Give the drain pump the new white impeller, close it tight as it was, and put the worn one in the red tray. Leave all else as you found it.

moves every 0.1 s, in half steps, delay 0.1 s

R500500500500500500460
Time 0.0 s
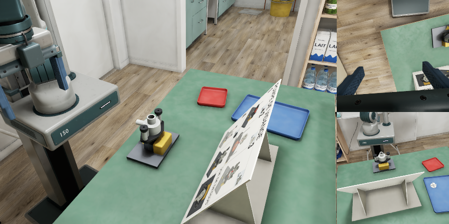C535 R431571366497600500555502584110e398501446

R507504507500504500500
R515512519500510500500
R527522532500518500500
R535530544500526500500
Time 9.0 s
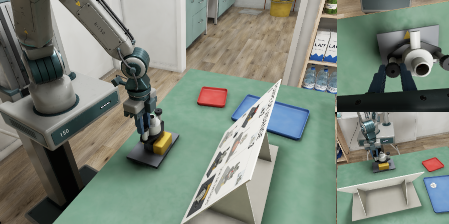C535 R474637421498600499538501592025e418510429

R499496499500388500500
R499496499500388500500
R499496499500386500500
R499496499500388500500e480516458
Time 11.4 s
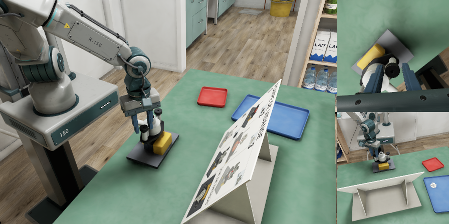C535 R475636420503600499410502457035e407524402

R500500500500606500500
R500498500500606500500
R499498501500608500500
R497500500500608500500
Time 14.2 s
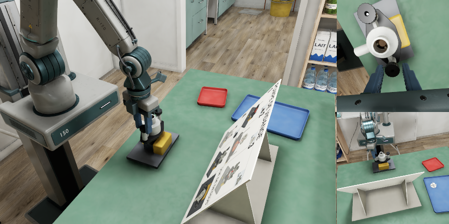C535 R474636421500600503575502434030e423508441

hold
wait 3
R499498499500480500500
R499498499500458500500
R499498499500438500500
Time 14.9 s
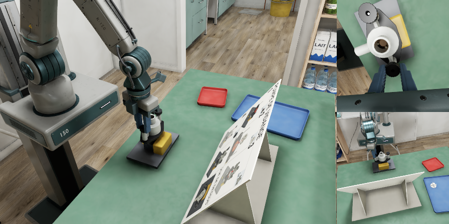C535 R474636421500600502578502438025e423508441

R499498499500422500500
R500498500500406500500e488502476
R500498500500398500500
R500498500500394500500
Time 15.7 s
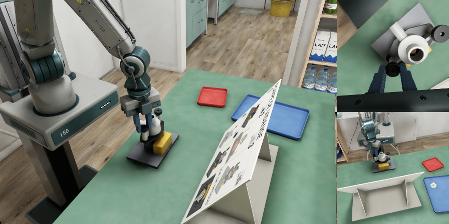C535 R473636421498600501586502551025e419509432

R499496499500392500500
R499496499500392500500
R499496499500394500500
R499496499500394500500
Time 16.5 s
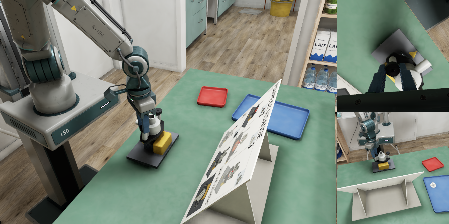C535 R474636420499600498444502583025e413513419

R499496499500392500500e480522453
R499496499500394500500
R500496497500394500500
R500496497500392500500
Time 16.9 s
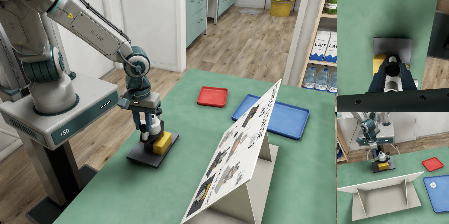C535 R475636420501600498402502520025e410518410

R501496499500394500500e482534451
R500496497500406500500
R500496497500420500500
R500496497500440500500
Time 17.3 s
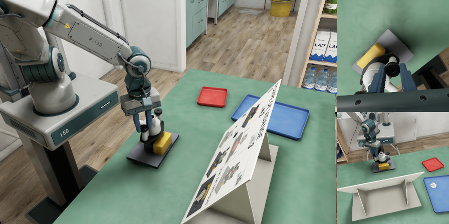C535 R475636421502600499414502450025e407525400

R500496497500460500500
R500496497500480500500
hold
hold
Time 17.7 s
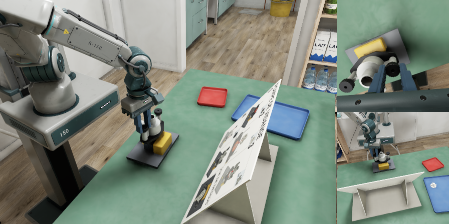C535 R475636421502600500434502425025e405528397

R500494497500520500515
R499494499500542500510e501484516
R499496501500564500500
R500502503500580500500
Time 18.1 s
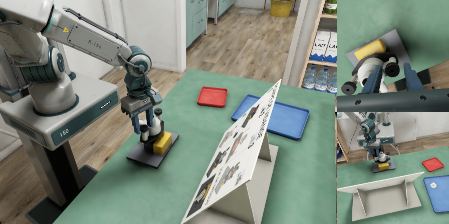C535 R475635421502600500425501434035e405526398

R500502503500594500500
R500500500500604500500
R500498500500608500500e514470547
R501498499500608500500
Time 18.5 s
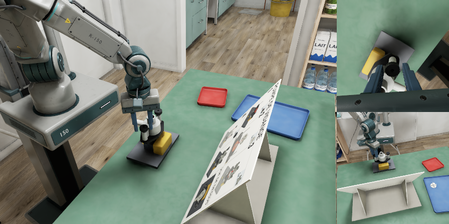C535 R474636420502600498400501492035e408520406

R500500500500608500500
R500500500500608500500
R501500501500608500500
R500500500500608500500e517484536
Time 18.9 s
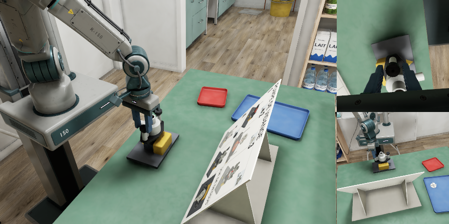C535 R474636420500600498423502564035e412514416

R500500500500608500500
R499500501500608500500
R499502501500606500500
R500502500500606500500
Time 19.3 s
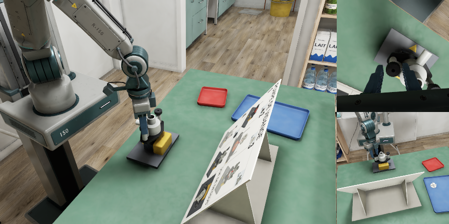C535 R474636420498600498490502599035e415511424

R499502499500608500500
R499500499500608500500e509496524
R499500501501608501500
R499500501500608500500
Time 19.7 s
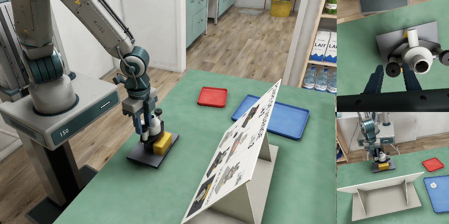C535 R473636421498600500562502579035e418509430

R499500501500608500500
R499500501500608500500
R501500499500608500500
R503500500500608500500
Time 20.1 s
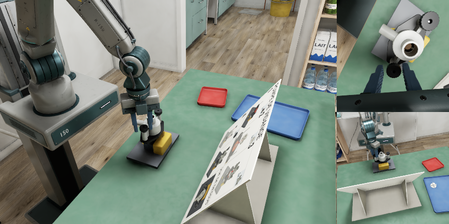C535 R473636421498600502599502513035e421509436

R503502500500608500500
R500502500500608500500
R500500500500608500500e508498514
R500498500500608500500
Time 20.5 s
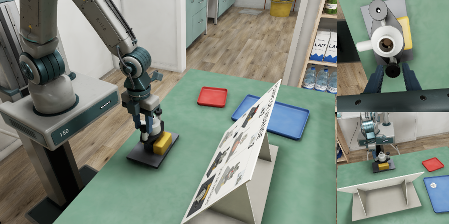C535 R474637422500600503580502440035e424508440

R499500499500608500500
R500502500500606500500
R500502500500606500500
R500500500500604500500e516502534
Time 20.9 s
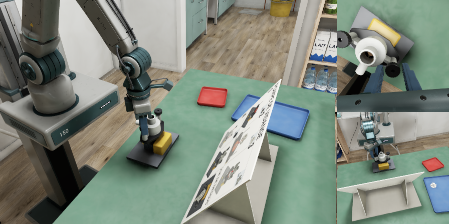C535 R474637422502600502515502401035e425508444

R500500500499588501500e520502542
R500500503499568501500e525504553
R500500500500552500500
R500500500500542500500e532510563
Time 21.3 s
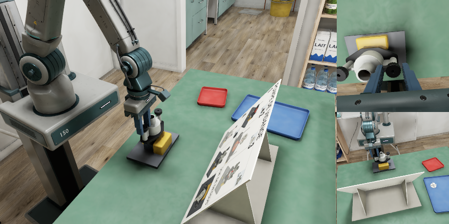C535 R475637421502600501454502411035e429509452

R500500500500532500500e529512555
hold
hold
R500500497500500500500
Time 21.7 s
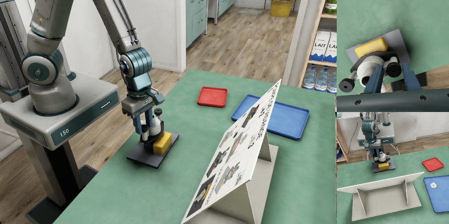C535 R475637422503600500435502424035e435510462

hold
R500500500500500500465
hold
R501498501500500500500
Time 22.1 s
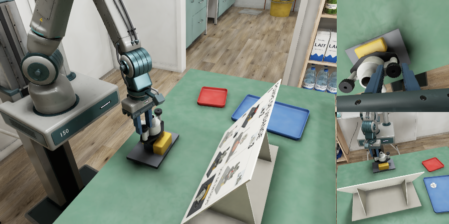C535 R475637421503600500434502425025e435511462

hold
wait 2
R500498500500480500500e503502509
R500498500500458500500
R500498500500438500500
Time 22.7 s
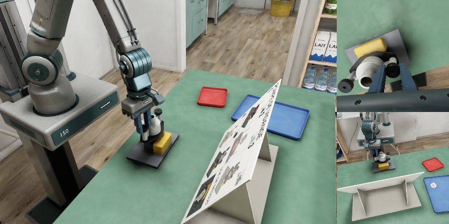C535 R475637421502600500438502422025e435511462

R499498501500422500500
R500498500500406500500
R500498500500396500500
R500498500500392500500
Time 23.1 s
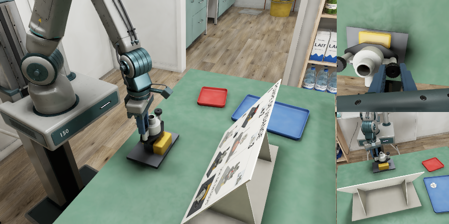C535 R474637421502600501487502401025e433510459

R499496501500392500500
R499496501500392500500
R501498501500392500500
R500498500500392500500
